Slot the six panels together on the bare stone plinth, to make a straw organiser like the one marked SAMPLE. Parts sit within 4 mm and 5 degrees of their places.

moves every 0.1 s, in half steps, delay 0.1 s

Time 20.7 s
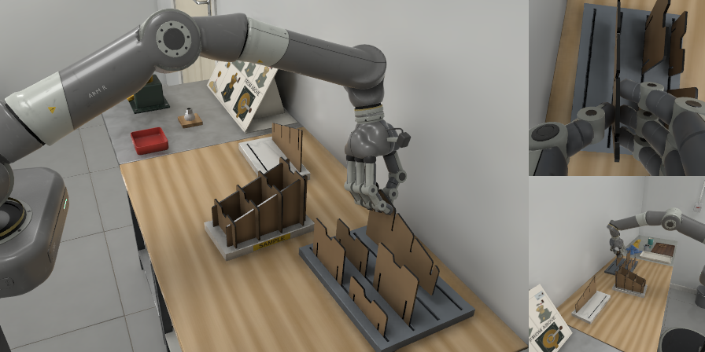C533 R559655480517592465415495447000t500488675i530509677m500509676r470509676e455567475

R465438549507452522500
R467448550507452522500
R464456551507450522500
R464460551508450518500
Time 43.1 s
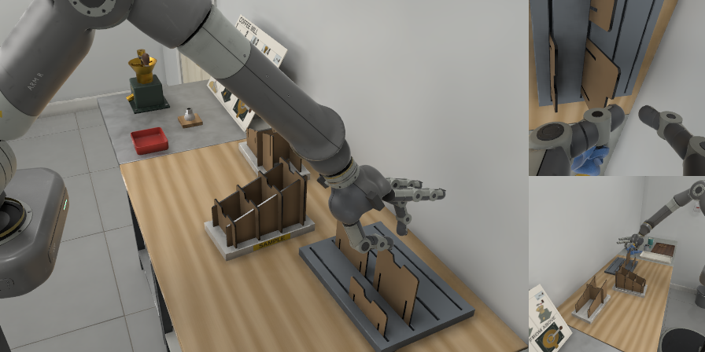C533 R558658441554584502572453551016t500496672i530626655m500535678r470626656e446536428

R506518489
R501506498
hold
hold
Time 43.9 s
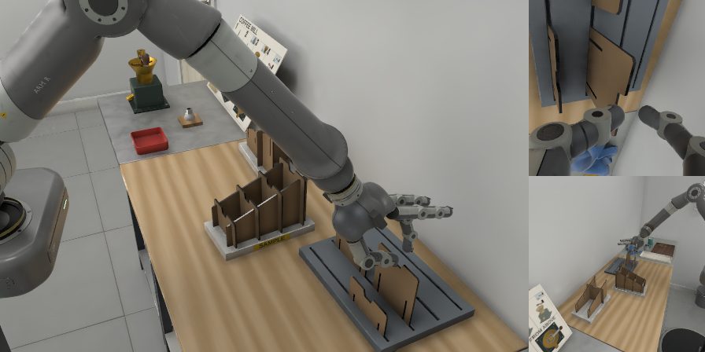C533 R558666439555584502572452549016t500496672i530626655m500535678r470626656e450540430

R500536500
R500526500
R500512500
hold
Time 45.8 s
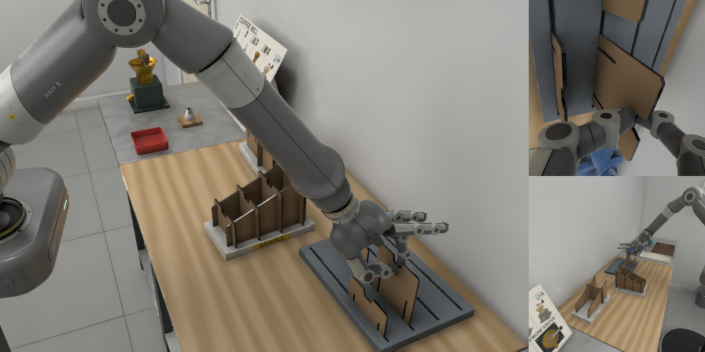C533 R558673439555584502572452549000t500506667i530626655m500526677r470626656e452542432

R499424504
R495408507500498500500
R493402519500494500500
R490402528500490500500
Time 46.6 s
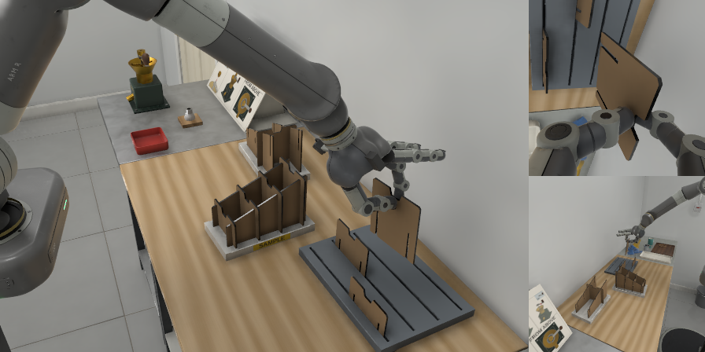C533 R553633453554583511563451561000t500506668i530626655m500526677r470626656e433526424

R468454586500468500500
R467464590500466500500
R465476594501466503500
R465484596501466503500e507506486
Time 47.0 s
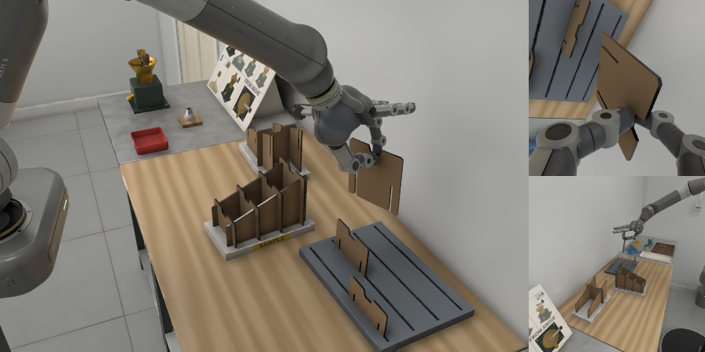C533 R546625470551583522548452573000t500506668i530626655m500526677r470626656e429523422

R466492598502466501500e513510488
R467498596502464501500e519512494
R464504598502464501500e524514498
R464506598502464501500
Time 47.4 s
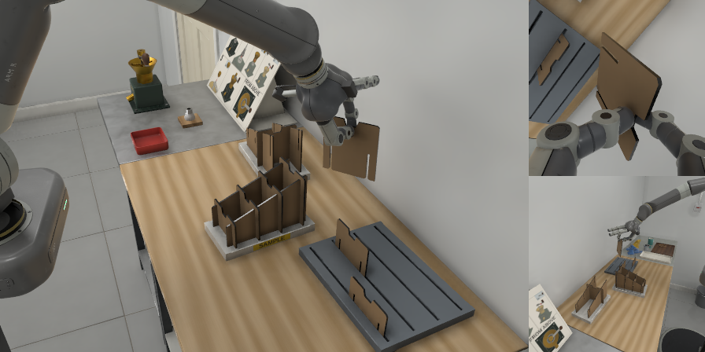C533 R537624495541584536524452584000t500506668i530626655m500526677r470626656e433526421

R465508596502466501500
R467508596502466501500
R466510598502464501500
R467512596500464500500
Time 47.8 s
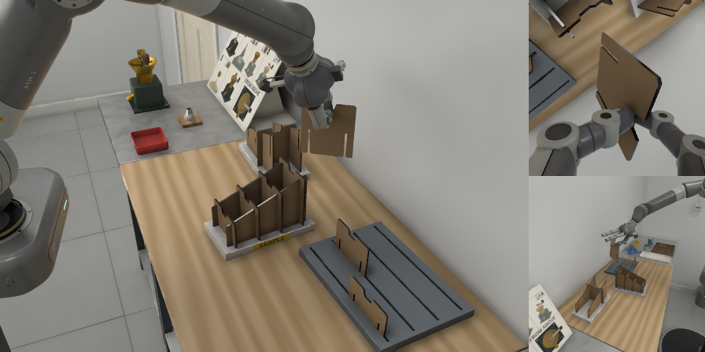C533 R529626518530584546500452588000t500506668i530626655m500526677r470626656e441531424

R465512596500466500500
R464510598502466501500
R465510596502466501500
R467512594502466501500
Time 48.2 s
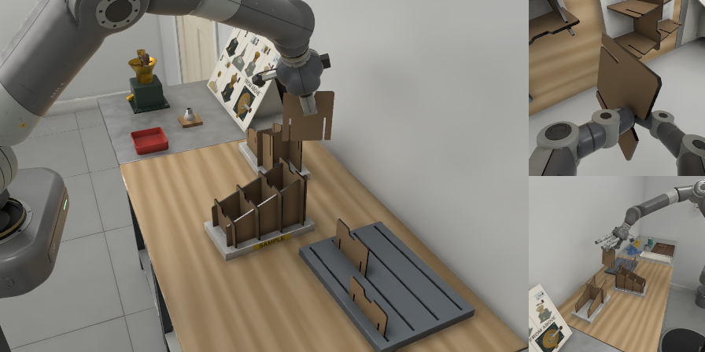C533 R521629539516584552477452585000t500506668i530626655m500526677r470626656e450540431

R469514591502468501500
R469514584502472501500
R476516564501478498500
R484514543501484498500
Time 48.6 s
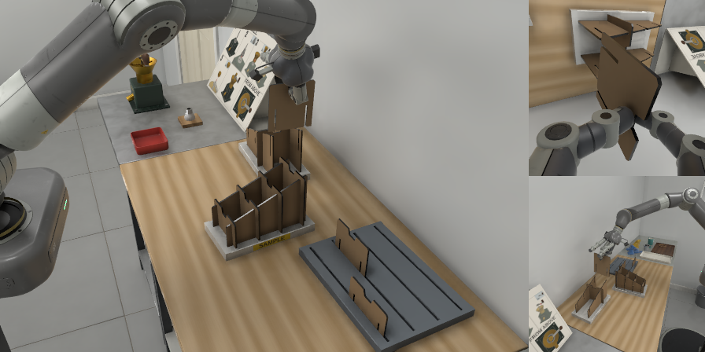C533 R514632558504584554459452578000t500506668i530626655m500526677r470626656e457549441

R492508521502492501500
R499500504502498501500
hold
hold
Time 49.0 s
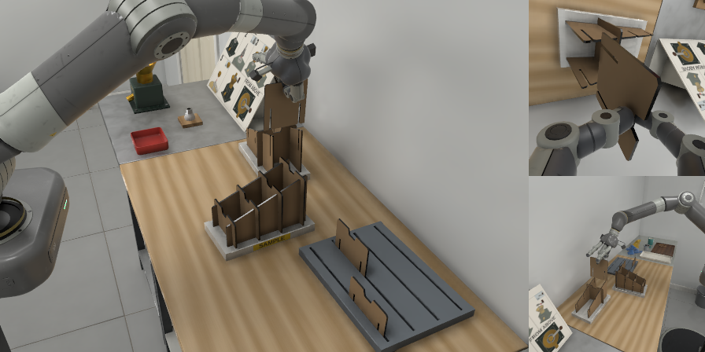C533 R513633560502584555456452576000t500506668i530626655m500526677r470626656e458552443

R500500500498502499500
R500498500494502498500
R498496499494502498500
R499496497494502498500
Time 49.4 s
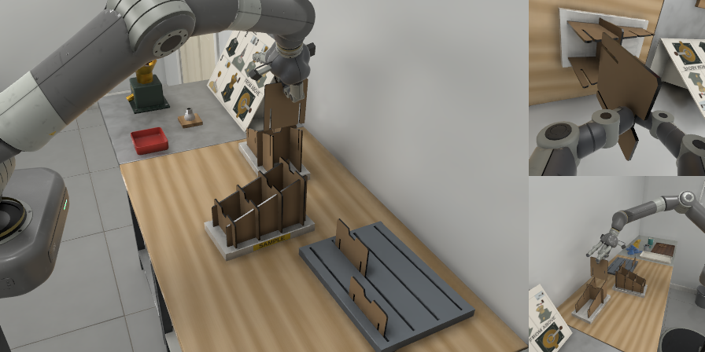C533 R513633560504585552457454578000t500506668i530626655m500526677r470626656e457550445

R499496497492502497500
R499496497492502497500
hold
hold
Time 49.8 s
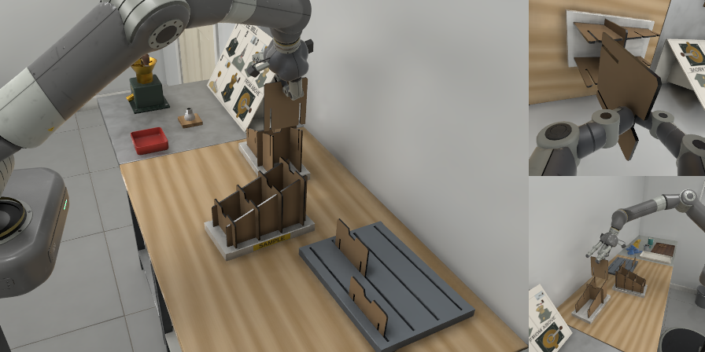C533 R513633560506587548457458580000t500506668i530626655m500526677r470626656e455549447

hold
R500506500501500498500
R499514502499500497500
R500518500
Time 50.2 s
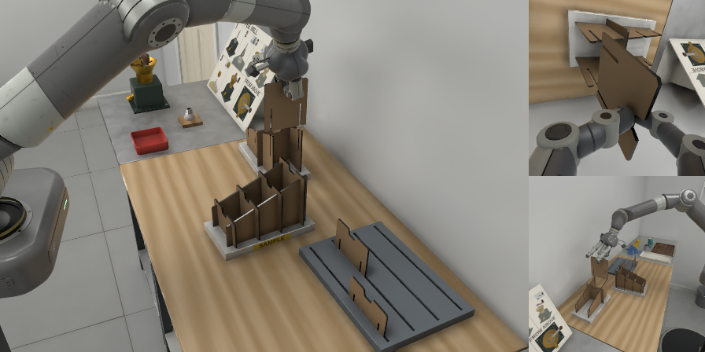C533 R513634560506587548457459580000t500506668i530626655m500526677r470626656e455549447

R500518500
R501518498
R501520498
R500522500
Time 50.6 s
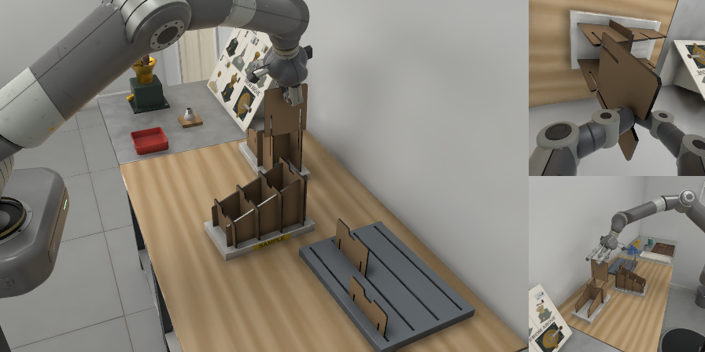C533 R513639560506588548456459580000t500506668i530626655m500526677r470626656e457550448

R500524500
R500530500
R500534500
R498536499
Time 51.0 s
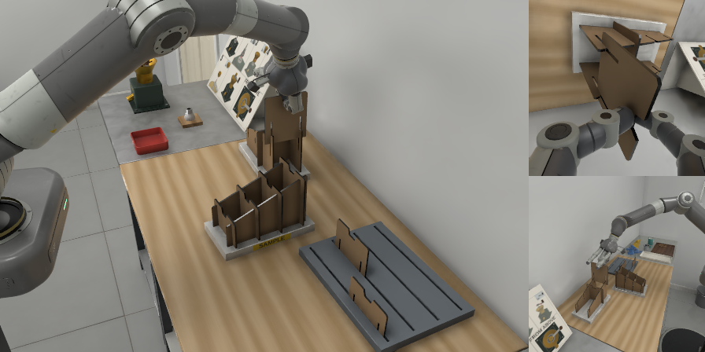C533 R513644560506588548456459580000t500506668i530626655m500526677r470626656e458553448

R499534497
R501532498
R501530498
R500532500
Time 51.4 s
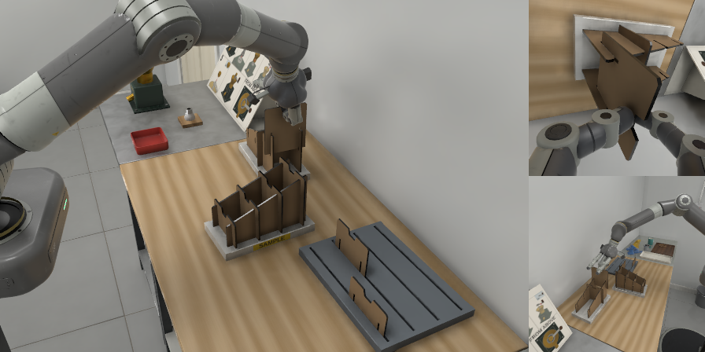C533 R513652560506588548456459580000t500506668i530626655m500526677r470626656e460556449

R500532500
R500536500
R498540499
R498538499
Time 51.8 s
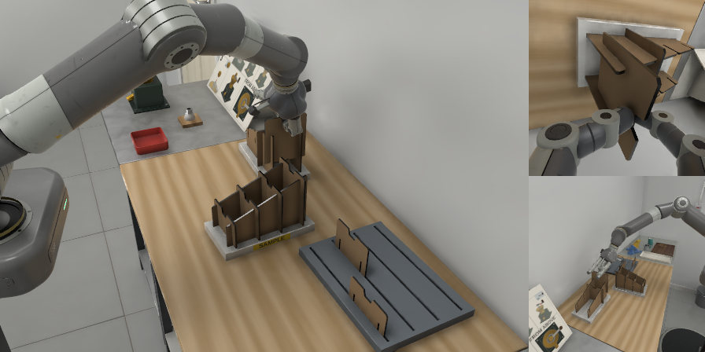C533 R513660560506588548456459580000t500506668i530626655m500526677r470626656e462560450

R500534500
R500530500
R500524500
R499512497
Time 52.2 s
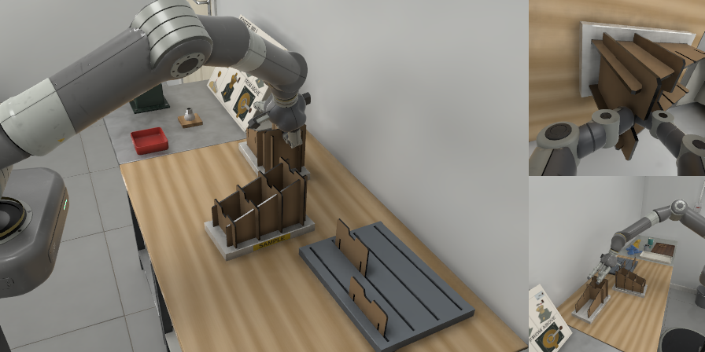C533 R513668560506588548456459580000t500506668i530626655m500526677r470626656e464563451

R499502497
hold
hold
Rt500496503m500510500
Rt500495503m500509499
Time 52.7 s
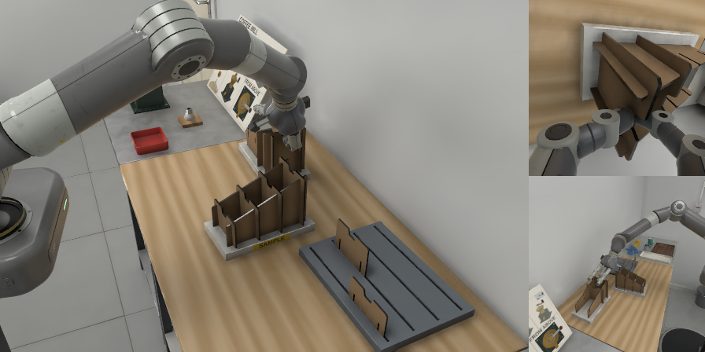C533 R513669560507588548456459580000t500506668i530626655m500527677r470626656e464563451

Rt500493504m500508499
Rm500507499
Rt500496501m500502501
Rt500497500
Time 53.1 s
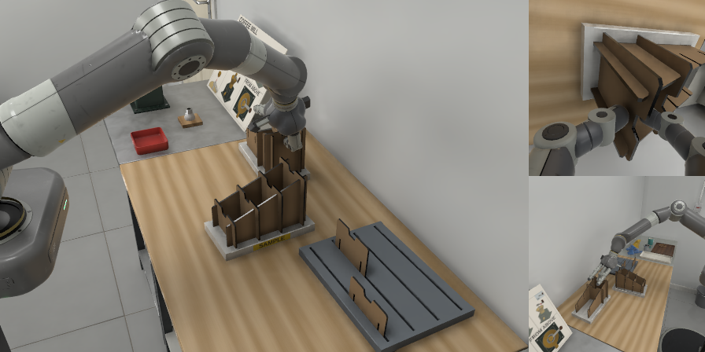C533 R513669560507588548456459580014t500499671i530626655m500537677r470626656e464563451

R500500500t500497500m500498502
hold
Rt500498500
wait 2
R500476500
R501452496
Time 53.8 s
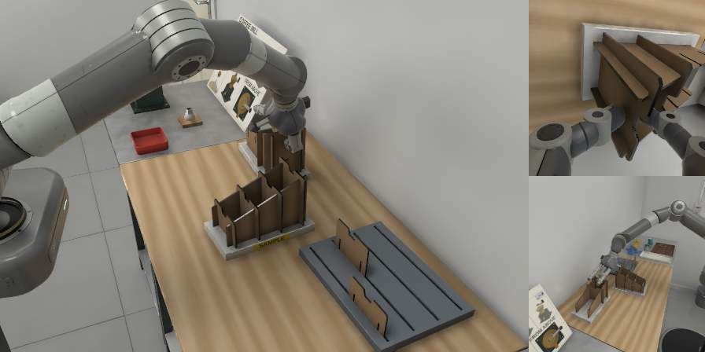C533 R513668560506588548456459580015t500496671i530626655m500535678r470626656e463562451

R504438478500508500500t500499500
R510438455498516499500
R518454428499524497500
R521476410499530497500
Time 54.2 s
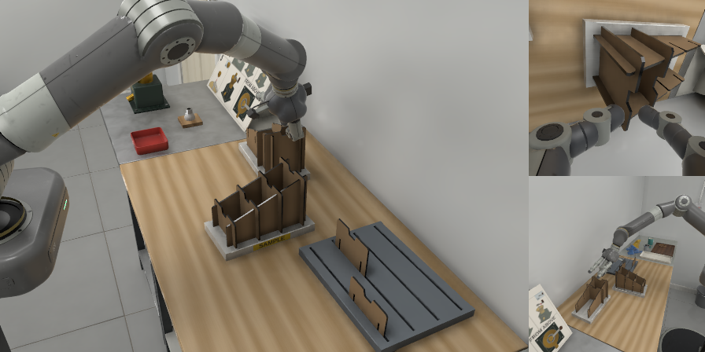C533 R515655553512588547463460584016t500496671i530626655m500535678r470626656e457550444

R524492400498534499500
R524500400496534499500
R524504400496534499500
R524506400496534499500
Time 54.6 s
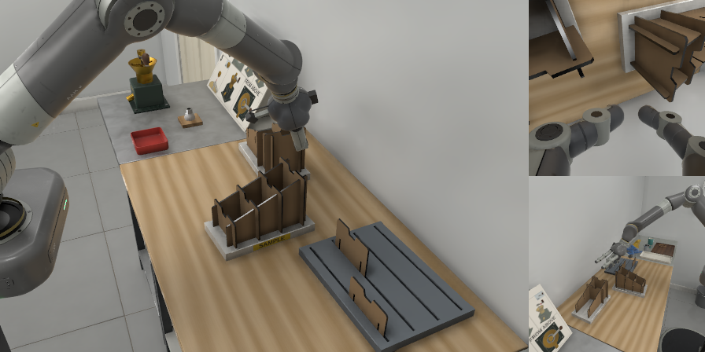C533 R521654528526588540489462592016t500495671i530626655m500535678r470626656e449539437

R523508402496534499500
R525510403496534499500
R525512403496534499500
R523512402496534499500
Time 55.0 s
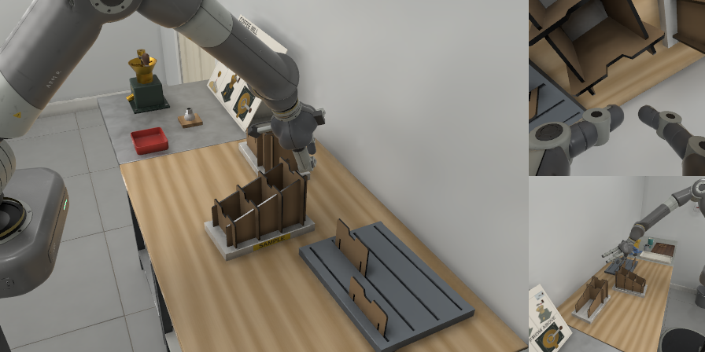C533 R526656508535588532510463592016t500495671i530626655m500535678r470626656e442533436

R523512404496534499500
R525514405494536498500
R525516403494536500500
R525514403496534499500
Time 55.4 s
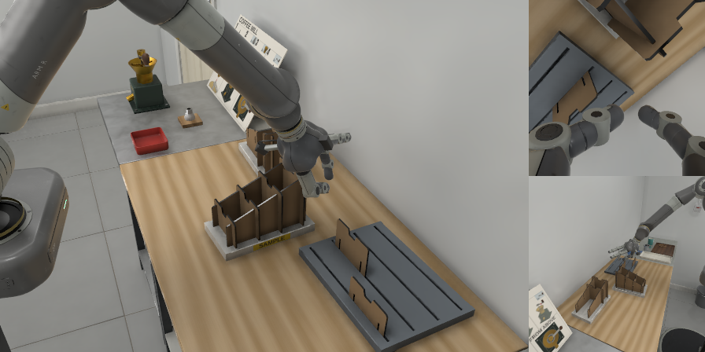C533 R532659486543589519535465587016t500495671i530626655m500535678r470626656e439530439

R523516402496534499500
R525518405496534500500
R526520405494534500500
R526522405496534500500
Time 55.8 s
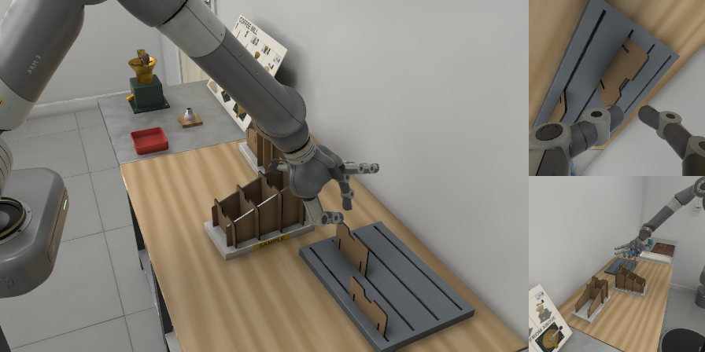C533 R538663463546589505557467575016t500495671i530626655m500535678r470626656e440531441

R525522405496534500500
R525526405496532500500
R523530415496530500500
R520536424496526500500
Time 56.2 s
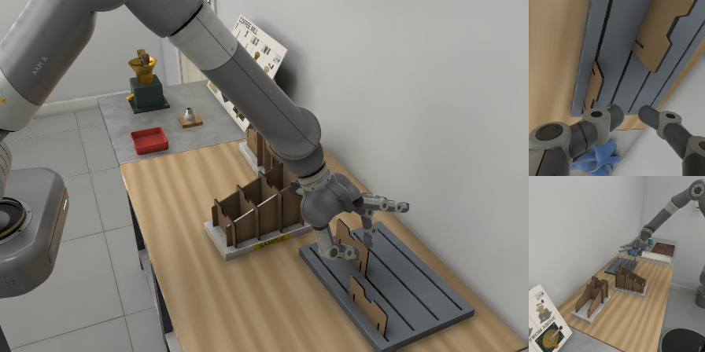C533 R544669440544589490576469557016t500495671i530626655m500535678r470626656e445536443

R513538454496516499500
R506538479498508499500
R502522494
hold
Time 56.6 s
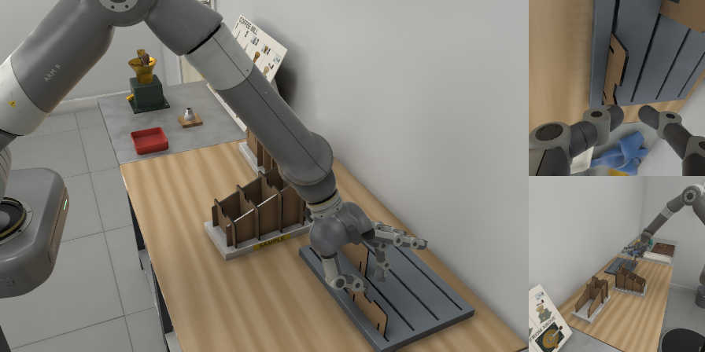C533 R546677433543589485581470551016t500495671i530626655m500535678r470626656e450542445

hold
hold
Rt500494504m500496500
hold
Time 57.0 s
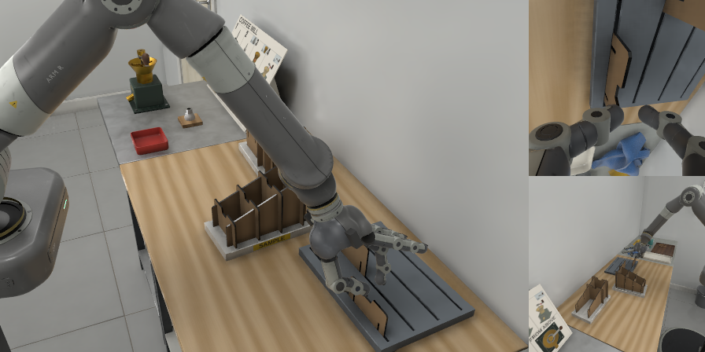C533 R545677433543589485580470551016t500495671i530626655m500534678r470626656e450542445

hold
hold
Rt500499500
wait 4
R499518502
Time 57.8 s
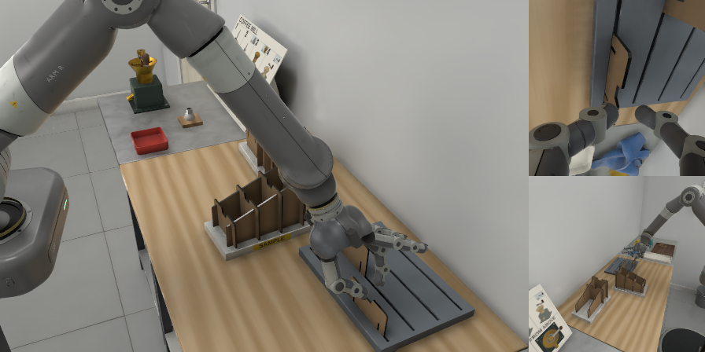C533 R545677433543589485580470551018t500490675i530626655m500531678r470626656e450542445

R499534502501500498500
R500542500
R498542499
R498536499
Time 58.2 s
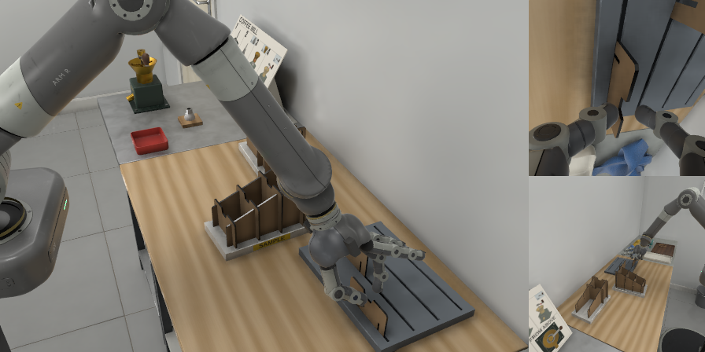C533 R545685433543589485580469551018t500490675i530626655m500531678r470626656e454547448

R500526500
R500514500
hold
hold
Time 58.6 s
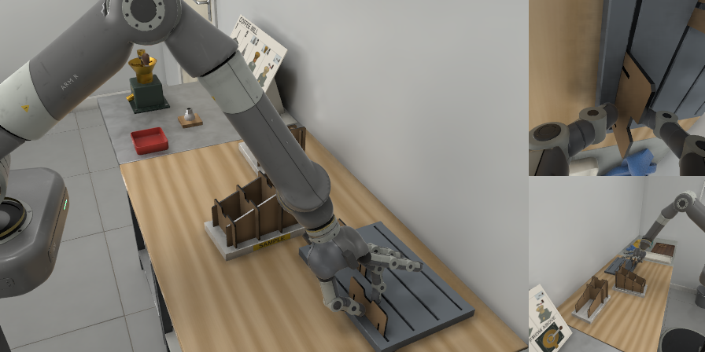C533 R545689433544589485580469551018t500490675i530626655m500531678r470626656e455549449

Rt500512493m500491500
Rm500485495
Rm500485495
Rm500486495
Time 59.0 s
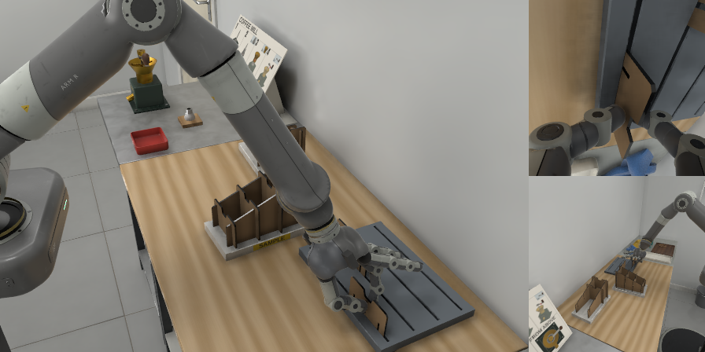C533 R545689433544589485580469551000t500499670i530626655m500521676r470626656e455549449

Rt500506497m500486495
Rm500486494
Rt500508496
Rt500510496
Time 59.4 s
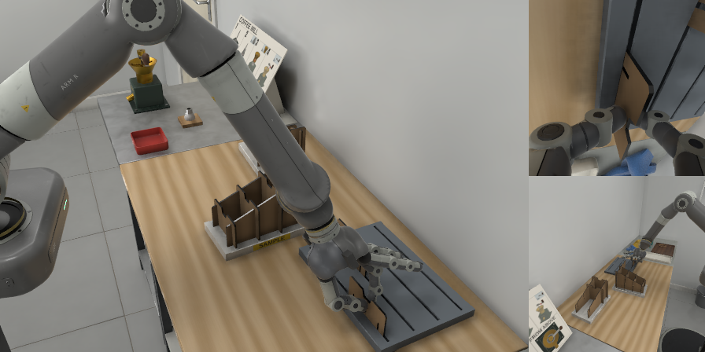C533 R545689433544589485580469551000t500499670i530626655m500520675r470626656e455549449

Rt500511496
Rt500511496
hold
hold
